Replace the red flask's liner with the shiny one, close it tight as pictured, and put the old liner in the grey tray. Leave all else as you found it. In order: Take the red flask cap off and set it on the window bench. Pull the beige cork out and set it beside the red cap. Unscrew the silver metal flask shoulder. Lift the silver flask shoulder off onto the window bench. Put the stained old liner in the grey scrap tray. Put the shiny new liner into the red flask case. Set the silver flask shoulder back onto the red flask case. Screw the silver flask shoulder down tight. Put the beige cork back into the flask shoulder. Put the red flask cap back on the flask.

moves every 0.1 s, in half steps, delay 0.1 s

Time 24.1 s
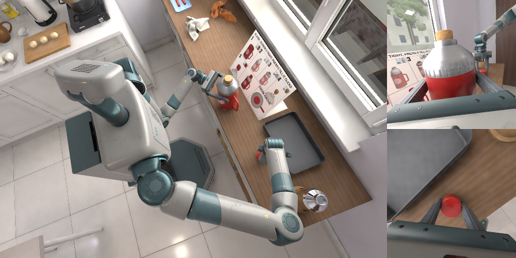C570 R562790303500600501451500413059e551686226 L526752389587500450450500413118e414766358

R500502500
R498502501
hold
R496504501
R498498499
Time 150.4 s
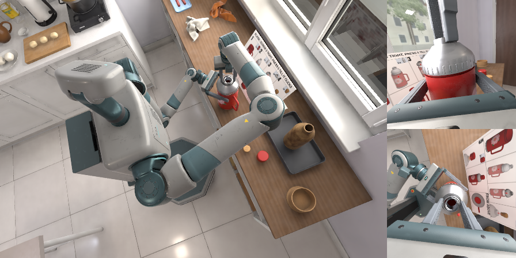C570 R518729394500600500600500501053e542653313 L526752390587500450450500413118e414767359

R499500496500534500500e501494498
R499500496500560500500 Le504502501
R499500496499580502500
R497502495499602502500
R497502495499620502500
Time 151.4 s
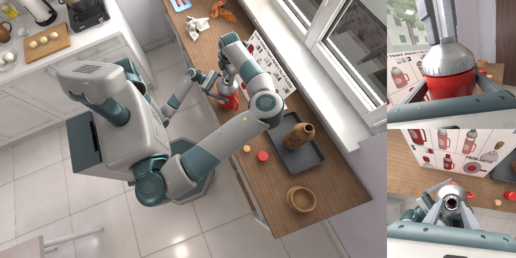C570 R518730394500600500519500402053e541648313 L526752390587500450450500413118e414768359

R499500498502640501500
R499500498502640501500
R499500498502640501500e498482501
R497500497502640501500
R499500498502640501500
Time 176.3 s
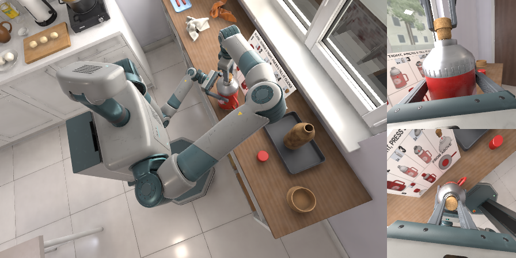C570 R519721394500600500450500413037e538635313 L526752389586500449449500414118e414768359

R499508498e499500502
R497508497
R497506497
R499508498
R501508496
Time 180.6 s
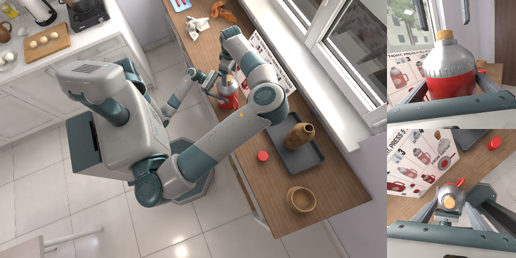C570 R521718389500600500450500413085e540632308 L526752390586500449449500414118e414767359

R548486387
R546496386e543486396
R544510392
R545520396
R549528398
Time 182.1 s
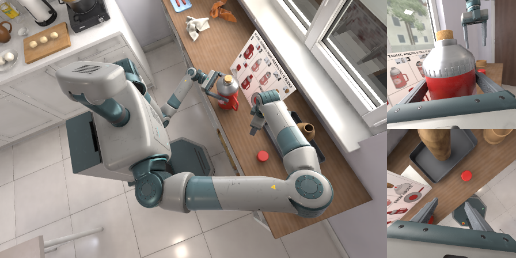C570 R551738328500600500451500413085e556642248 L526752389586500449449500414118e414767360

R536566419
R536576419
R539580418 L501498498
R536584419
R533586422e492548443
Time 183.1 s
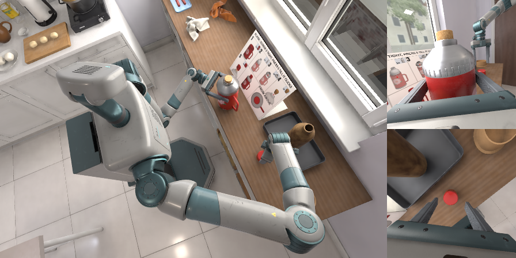C570 R562773302499600500450500413085e555662229 L526752389586500449449500414118e414768360

R499554504
R499530504501500498500
hold
hold
hold
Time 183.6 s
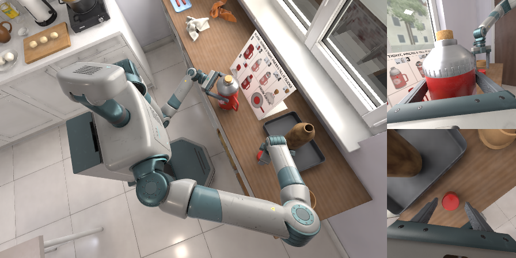C570 R562780302500600500451500413085e555666231 L526752389586500449449500414118e414768360

hold
hold
hold
R497498503
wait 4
R496506499500500500486
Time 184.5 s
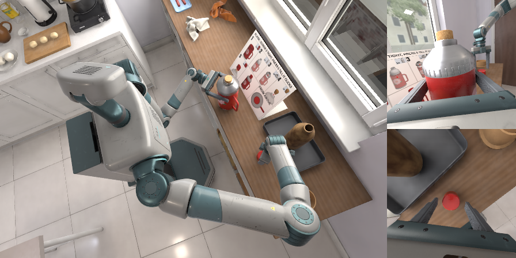C570 R562780303500600500450500413085e555666232 L526752389586500449449500414118e414768360

R496514499
R496524501
R497530503
R497536503
R498536501
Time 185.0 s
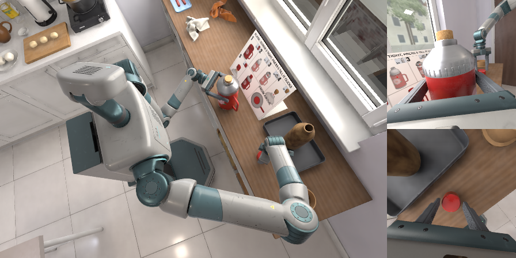C570 R562785303500600500451500413071e556670233 L526752389586500449449500414118e414768360

R499530502
R499522504
hold
R499504502
hold
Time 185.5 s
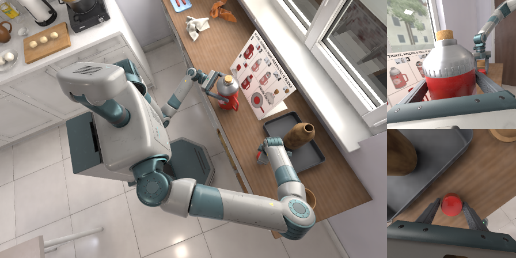C570 R562790303500600500451500413071e556673235 L526752389586500449449500414118e414768360

hold
R498498499500500500460
R498498499500500500460
R498498499500500500460
R498498499500500500490
R498498499501500498490
R498498499501500498490
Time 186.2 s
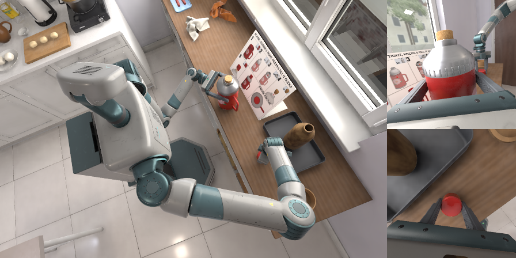C570 R562790303500600500451500413059e556673234 L526752389586500449449500414118e414768360

hold
hold
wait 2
R498480501
R496458501
R495430503
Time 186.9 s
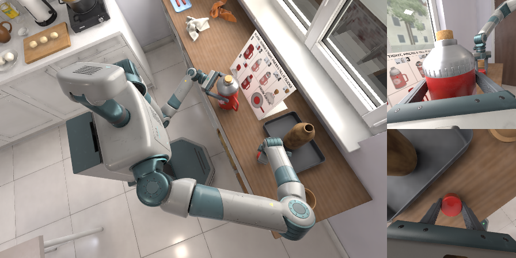C570 R562789303501600500450501413059e556672234 L526752389586500449449500414118e414768360

R494412505499500502500e501446490
R493400508
R491396516
R488394528
R485394537e503438520
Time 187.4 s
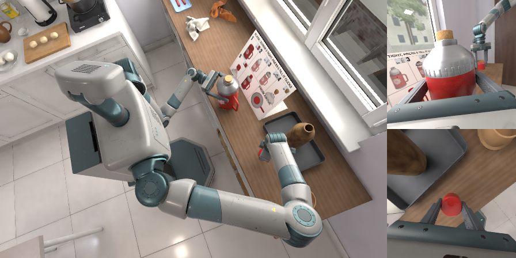C570 R561771305500600500450500413059e555660231 L526752389586500449449500414118e414767359

R480394548
R474398555
R471402562
R471410564
R470418566
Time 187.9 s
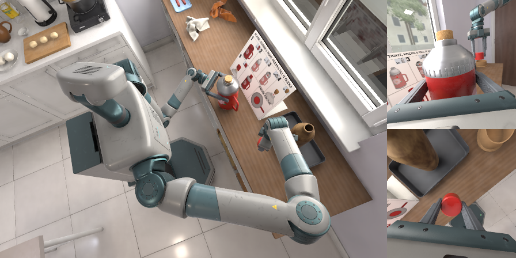C570 R557750316500600500450500413059e556648238 L526752389586500449449500414118e414768360

R466424565e502454559
R463426564
R461424568
R458428573
R455432576
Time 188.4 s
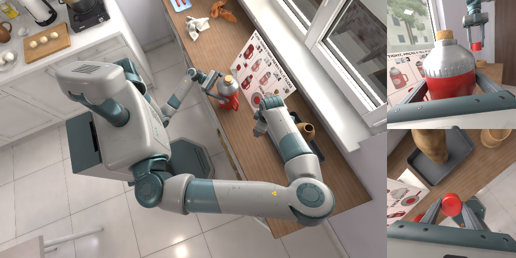C570 R550734329500600500450500413059e556638251 L526752389586500449449500414118e414767359

R453434582e489460582
R451436584
R449438587
R449444589
R451452590
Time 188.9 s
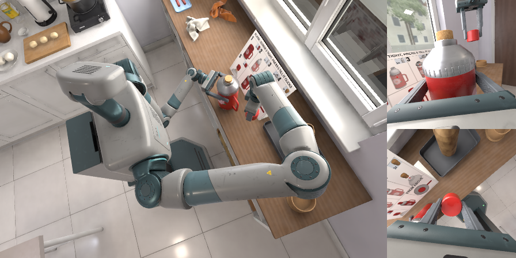C570 R541721347500600500450500413059e553630268 L526752389586500449449500414118e414768359

R453462590
R452472592e476486595
R453480597
R452486601
R449490604
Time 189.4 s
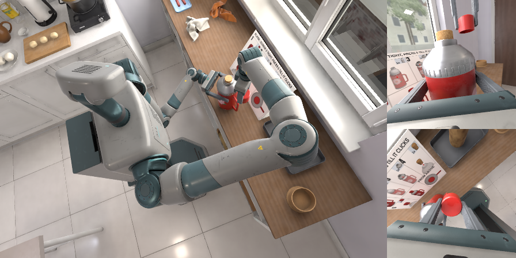C570 R532714366500600499450499413059e548627288 L526752389586500449449500414118e414767359

R445494609
R440496612
R444498605
R451502588e451510588
R468514561
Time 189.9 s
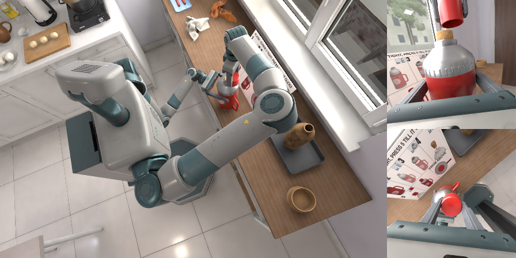C570 R521714389500600499450499413059e539630309 L526752389586500449449500414118e414767359

R477530535
R488544513
R495546503
R498532499
hold
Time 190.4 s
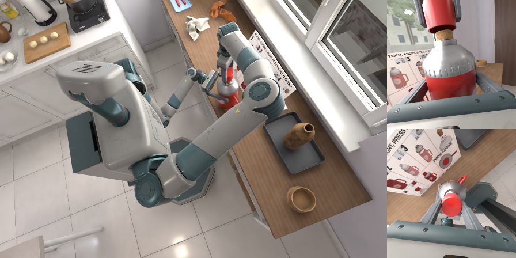C570 R517721395500600500450500413059e537634315 L526752389586500449449500414118e414768359

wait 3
R499498498
hold
R499498496
hold
hold
R499498496
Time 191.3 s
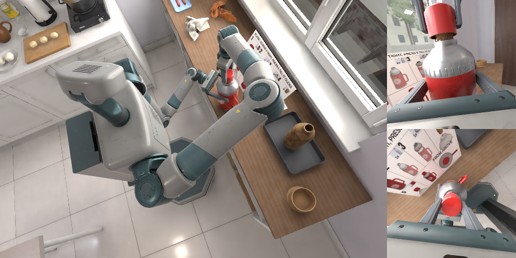C570 R517722395500600500450500413059e537635315 L526752389586500449449500414118e414768359

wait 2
R499498496
R502498492
R503500488501500498500
R503502488
R503502490
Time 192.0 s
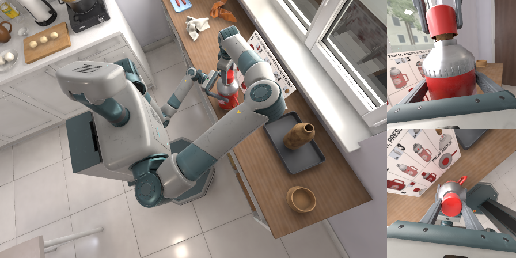C570 R518723394501600500450500413059e537634314 L526752389586500449449500414118e414768359

R502504494
hold
R499504498
R498502499
R498504499
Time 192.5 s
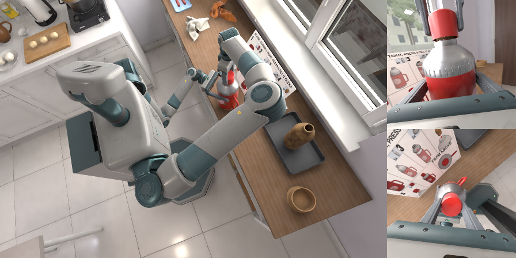C570 R518724394501600500450500413059e538635314 L526752389586500449449500414118e414768359

hold
R499502498
R499502498
R499504498
hold
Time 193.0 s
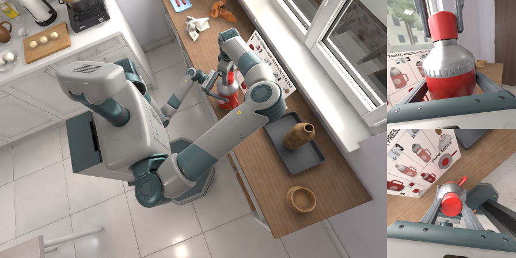C570 R518725394501600500450500413059e538636314 L526752389586500449449500414118e414768359

R499502498
R499502498
R499502498
R499504498
R499504498
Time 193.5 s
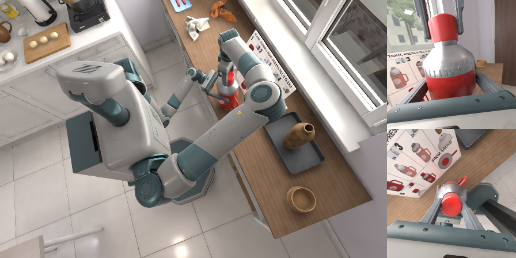C570 R518725394501600500450501413059e538636314 L526752389586500449449500414118e414768359

R499504496
R499504496
hold
R501504496
R501504496
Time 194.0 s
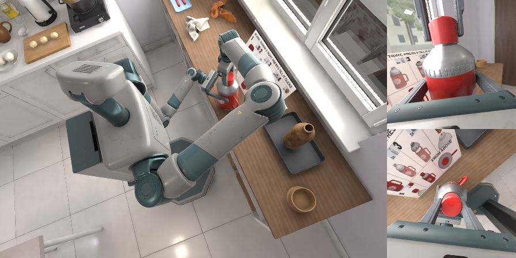C570 R518727394500600500450501413059e538637314 L526752389586500449449500414118e414768359

R501504496
R501504496
R502504494
hold
R502504494
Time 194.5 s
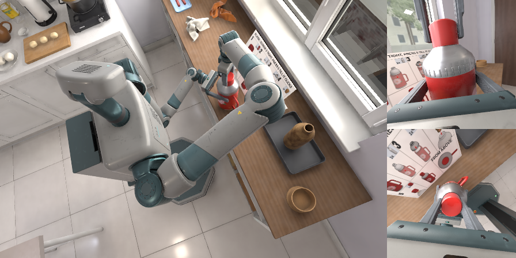C570 R518727394500600501451501413059e538637314 L526752389586500449449500414118e414767359

R499498496500500500500 L499498498
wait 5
R501498496
hold
R501500496
hold
R502502494
hold
R502504494
R501506496
hold
R501508496
hold
R501510496
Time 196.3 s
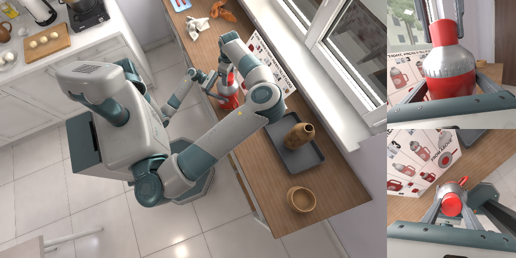C570 R518728394500600501451501413059e538638314 L526752389586500449449500414118e414767359

hold
R501512496
hold
hold
R502512494
R502514494
hold
R502516494
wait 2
R502514494
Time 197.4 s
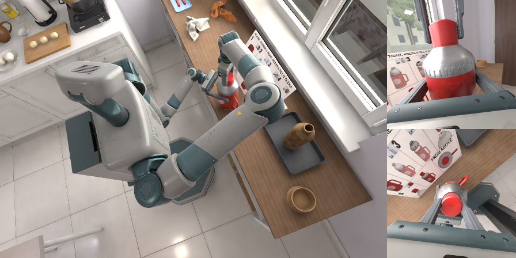C570 R518728394500600501451501413059e538638314 L526752389586500449449500414118e414767359

R502512494
R502510494
R502506494
R502504494
hold
R501502496
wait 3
R502502494
hold
hold
R501500496
hold
R501498496
R502496494
hold
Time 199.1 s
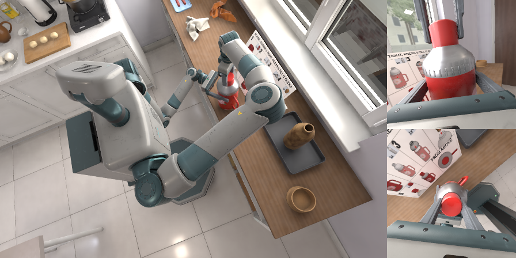C570 R518728394500600501450501413059e538638314 L526752389586500449449500414118e414768359

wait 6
R499496496
R499496498
R499494498
hold
hold
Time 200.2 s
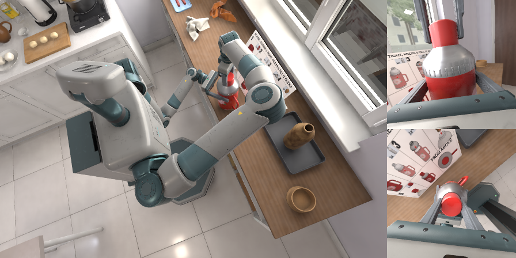C570 R518728394500600501450501413059e538638314 L526752389586500449449500414118e414768359

R499492496
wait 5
R499498498
hold
hold
hold
hold
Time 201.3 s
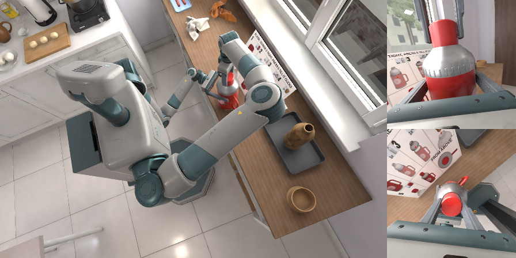C570 R518728394500600501450501413059e538638314 L526752389586500449449500414118e414767359

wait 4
R499498498500500500540
R501496496
R501494498
hold
R499496498
